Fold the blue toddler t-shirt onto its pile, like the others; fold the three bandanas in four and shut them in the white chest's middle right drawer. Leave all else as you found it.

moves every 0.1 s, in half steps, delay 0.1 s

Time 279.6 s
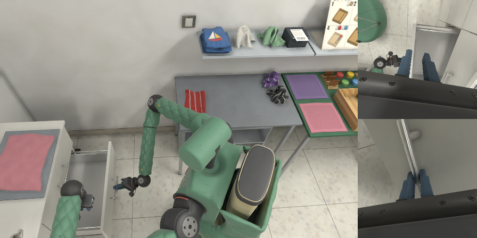C553 R404918420408539494461408496012e473824527 L401812349501600499400501506023e417750227

R515494502
R515494502
R515494502
R515494502
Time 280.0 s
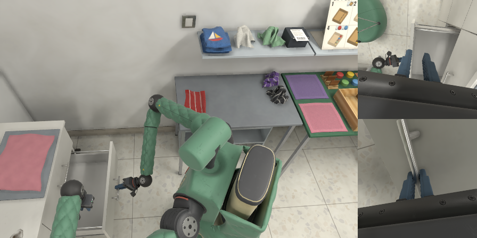C553 R406918420408539494461408496012e474825528 L401812349501600499400501506023e417750227

R515494502
R515494502
R515494502
R515496502
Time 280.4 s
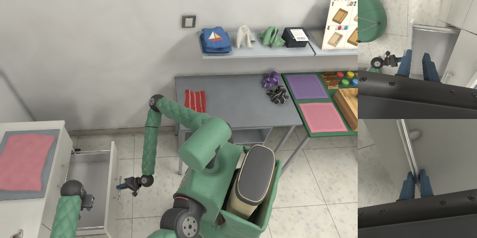C553 R409918420408539494461408496012e475825529 L401812349501600499400501506023e417750227

R516496501
R518496502
R516496501
R515496502
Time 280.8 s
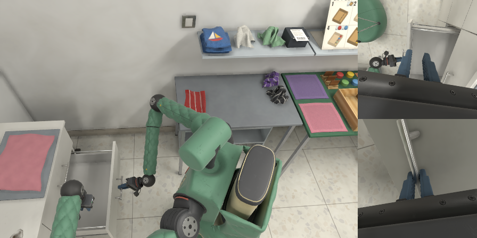C553 R411918421408539494462408496012e477826530 L401812349501600499400501506023e417750227

R515496502
R515496502
R515496502
R516496501
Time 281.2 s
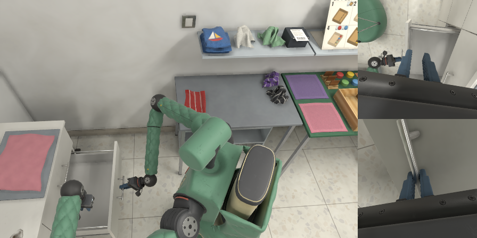C553 R414918421408539494462408496012e478826530 L401812349501600499400501506023e417750227

R518496502
R516496501
R515496502
R515496502
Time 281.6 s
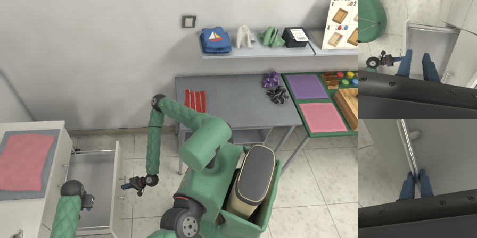C553 R416918421408539494462408496012e479827531 L401812349501600499400501506023e417750227

R516496501
R516496501
R516496501
R516496501
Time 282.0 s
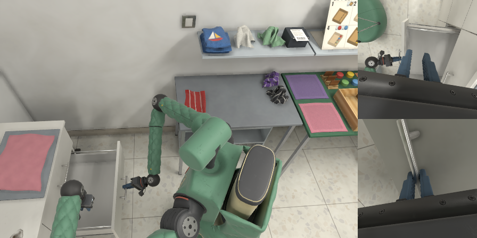C553 R419918421408539494462408496012e480827531 L401812349501600499400501506023e417750227

R516496501
R516496501
R516496501
R516496501
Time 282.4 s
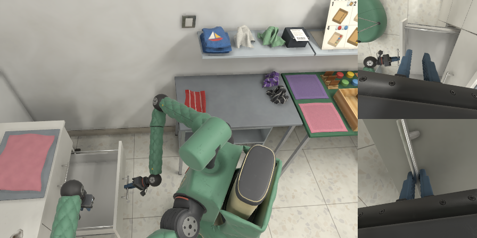C553 R421918421408539494462408496012e481828532 L401812349501600499400501506023e417750227

R516496501
R516496501
R516496501
R516496501
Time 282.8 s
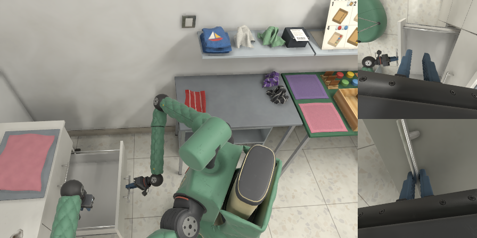C553 R424918422408539494462408496012e482829533 L401812349501600499400501506023e417750227

R516496501
R516496501
R516496501
R516496501
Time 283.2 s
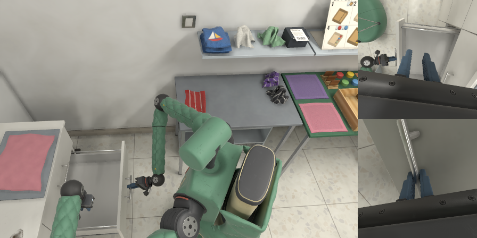C553 R426918422408539494462408496012e483829533 L401812349501600499400501506023e417750227

R516496501
R514496499
R512496500
hold
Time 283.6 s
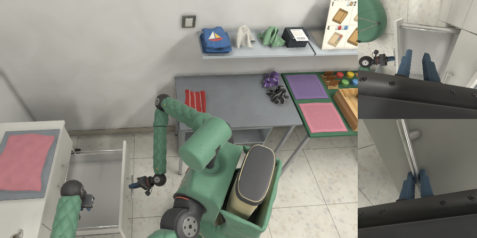C553 R428918422408539494462408496012e484830534 L401812349501600499400501506023e417750227

hold
hold
R504496500500500500520
hold
hold
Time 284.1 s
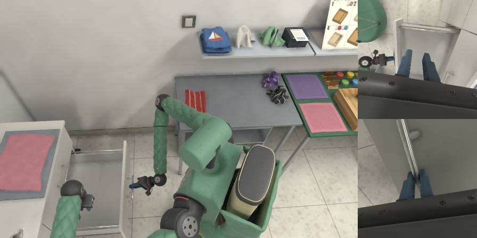C553 R429918422408539494462408496013e484830534 L401812349501600499400501506023e417750227

R503498499
hold
hold
hold
R521492501
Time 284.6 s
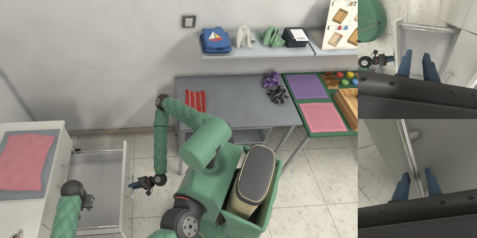C553 R429918422408539494461408496032e485830534 L401812349501600499400501506023e417750227

R538482503
R537466504500498500500
R525448506500498496500
R514430504501500491500
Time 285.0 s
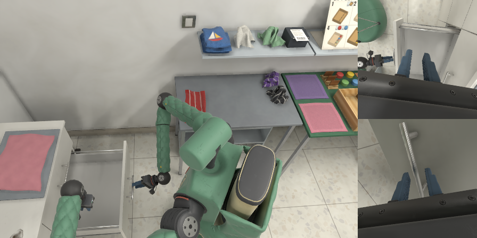C553 R436913423408539493461408495032e487829536 L402812349501600499400501506023e417750227

R508418502501500491500
R504414500500500488500e487430518
R499416502501500487500
R492416502503500483500
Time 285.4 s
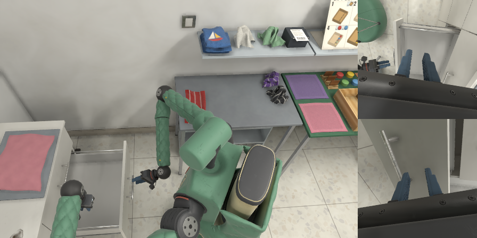C553 R437896423412547493453412495032e486817541 L401812349501600499400501506023e417750227

R486420503503500480500
R479422504502500482500
R476430504501500484500
R469432504501500487500
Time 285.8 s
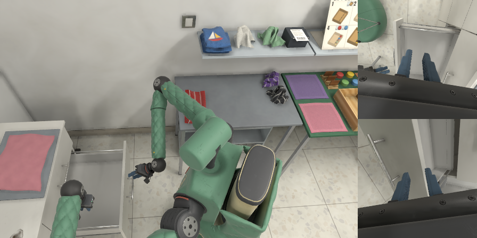C553 R434880424419558494442419493032e483798543 L401812349501600499400501506023e417750227

R463436507501500491500
R454442507500500493500e478398486 Le494500506
R445442509e475386480
R438446509501500494500e484404481
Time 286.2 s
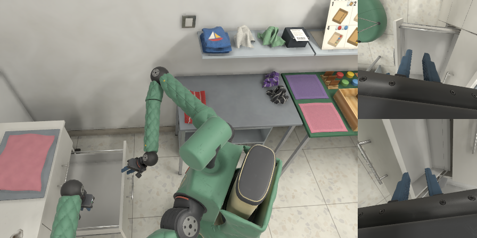C553 R424867425423564494437423493032e479778542 L402811349501600499400501506023e417750227

R435448510e492424483
R445460506500500496500e486426477
R458472507500500496500e483426471
R478484505e490456482
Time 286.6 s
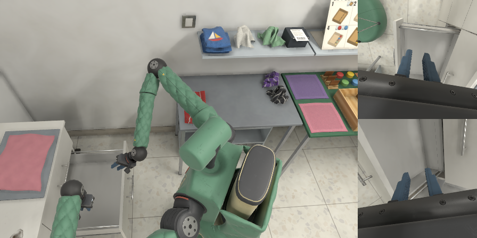C553 R411857427426567494434425493032e476759538 L401812349501600499400501506023e417750227

Re493484489
hold
hold
hold
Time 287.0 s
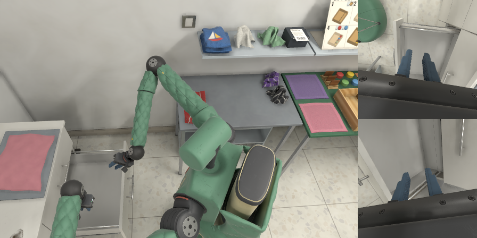C553 R409856427426567494433426493032e475753536 L401812349501600499400501506023e417750227

hold
R501496498
R498494496496500502500
R493490493491500504500e502508501
R487486487485500505500e499502497
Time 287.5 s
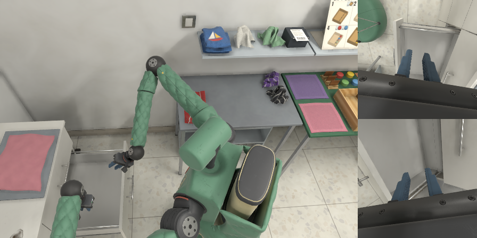C553 R409856426426567494434426493032e475753536 L401812349501600499400501506023e417750227

R479480477481498507500e498500499
R476474471477496507500e502508501
R472468466471496508500e504508505
R469460462466496510500e504506505
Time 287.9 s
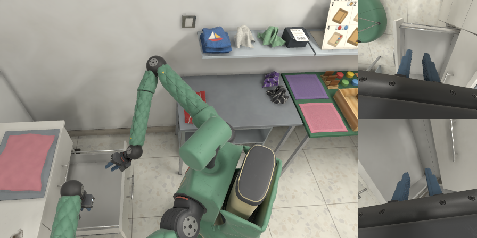C553 R404852422423562484437423503032e476753536 L401812349501600499400501506023e417750227

R467454458463492507500e506504506
R469450455461488506500e506506506
R470444453459486505500e506508506
R476442455457484502500e510510511
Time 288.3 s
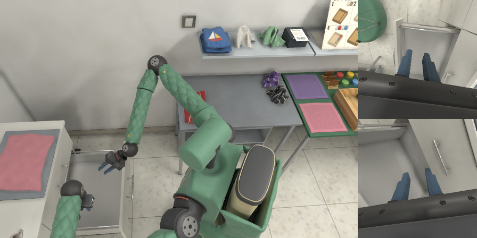C553 R397843413421551465440422521032e477753537 L401812349501600499400501506023e417750227

R482442456459480498500e510510511
R489442460461476495500e509510508
R495446466466474491500e509512508
R502452473471474487500e510514511
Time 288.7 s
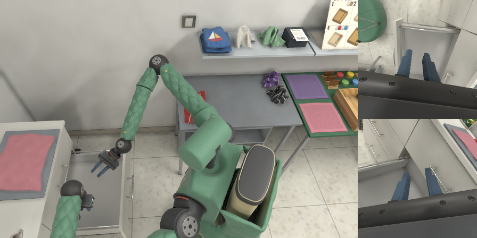C553 R392831403429538441435432534032e480753539 L401812349501600499400501506023e417750227

R507458481476472483500e510514511
R512468491483472478500e510516511
R514478504492474474500e510520511
R515488514499476471500e510516511
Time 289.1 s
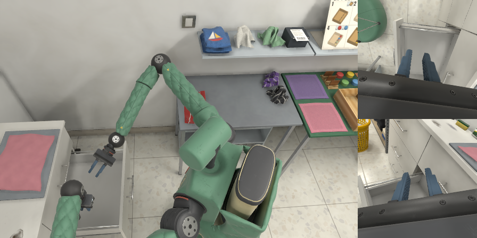C553 R394823399447534422421447531032e482753541 L401812349501600499400501506023e417750227

R515498526506480468500e508518510
R511506540514486466500e508518510
R505512553521492466500e508516510
R503516563527498467500e506514506
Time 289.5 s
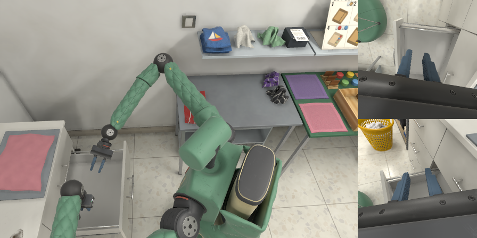C553 R396822404468547418407467517032e486754544 L401812349501600499400501506023e417750227

R498518572531504469500e506512506
R495518581533510469500e506512506
R490516588534514472500e504512505
R488514591535518474500e504510505
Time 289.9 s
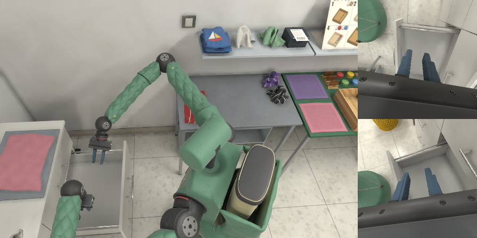C553 R396827419481570431402487515032e489755546 L401812349501600499400501506023e417751227

R487510590535522477500e502508504
R486508588535524482500e501508503
R487502586533524485500e498502499
R488500580529524487500e498502499
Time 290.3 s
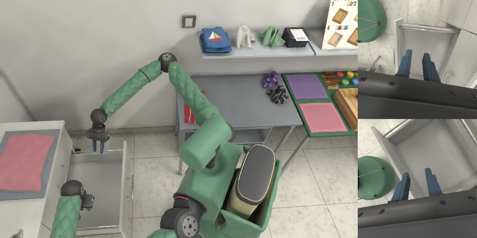C553 R392830439486588454404499529032e491756548 L401812349501600499400501506023e417750227

R491496572525524490500e499508502
R491494565523522493500e497508501
R494494555520518494500e493502496
R496496540515514495500e491504495
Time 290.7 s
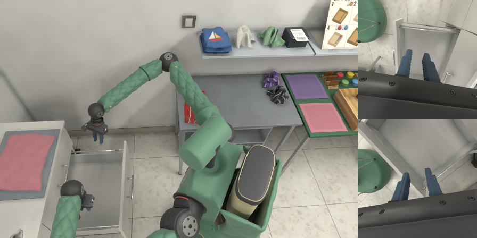C553 R389830456487596474411500545032e493756549 L401811349501600499400501506023e417750227

R498494529511512497500e496508500
R501494517
R501496506503502499500
hold
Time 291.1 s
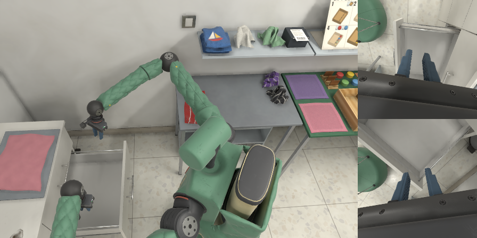C553 R388830462488598483415498552032e494756549 L401812349501600499400501506023e417750227

hold
hold
L496500521502504501505
L492504544503508499504
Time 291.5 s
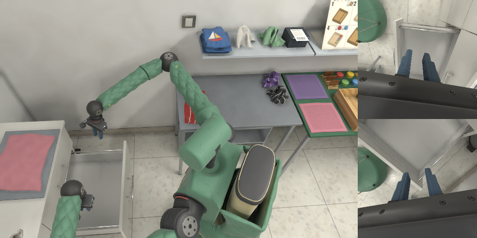C553 R388830462488598484415498553032e493756549 L401812349501600499400501506023e417750227

L485510570504512498500
L478514590506516499505
L475516597507516500500e436466592
L475516597509516501504e440470597
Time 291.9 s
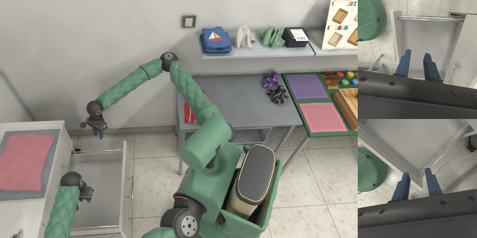C553 R388830463488598484415498553032e493756549 L397814362502600502401502514027e407744240

L475514597509516501500e442480594
L475514597507518500500e442490594
L475516595507518500500e448496592
L475516597509516501504e451500594
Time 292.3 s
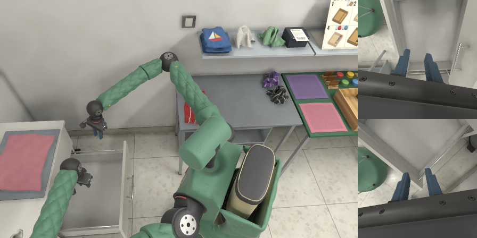C553 R388830462488598484415498553032e493756549 L391818383503600507404501527031e396739259

L476516600510516499500e454506594
L478514601508518498500e456510598
L478514597507518500500e460516595
L476514596509516501504e463520595
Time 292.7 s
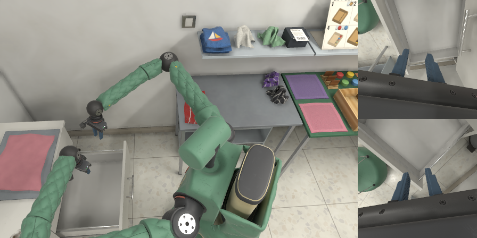C553 R388830462488598484415498553032e493756549 L385823404506599511408501539035e387739278

L475514597509516501500e466524594
L477514594507516500500e469526592
L481512577507514500500e476528577
L485506554506510501500e484520556
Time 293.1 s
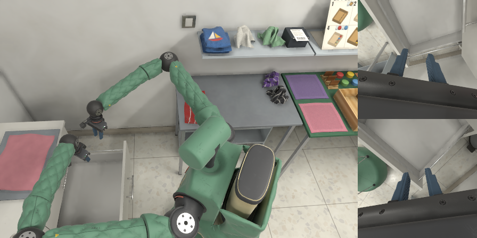C553 R388830463488598484415498553032e493756549 L380827424508598515414500550039e380742298

R503496499 L492502528e489518533
L498498508502500501504e493514515
hold
hold
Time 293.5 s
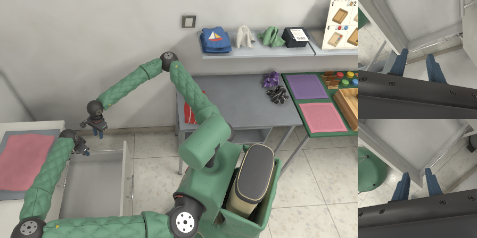C553 R388830463488598484415498553032e493756549 L377828432509598517416498554039e379744304

L503498499500500500497
hold
hold
L501496498500500500507
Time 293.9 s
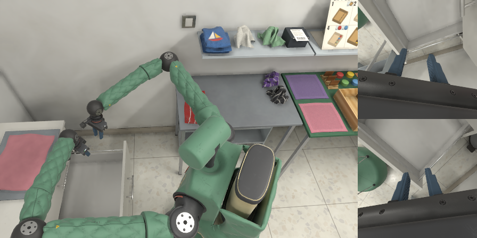C553 R388830463488598484415498553032e493756549 L377829432509598518416498554040e379744304

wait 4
L501498498
hold
hold
hold
B498504498
B491514493
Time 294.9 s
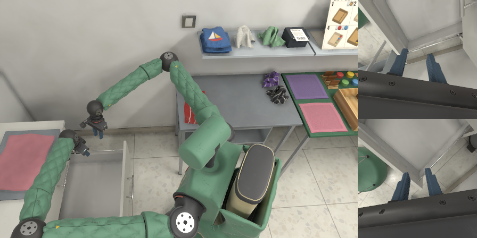C553 R388830463488598484415498553032e493756549 L377828432509598518416498554040e379744304

L503496495 B483526486
B477537481
B474542478
B475540479
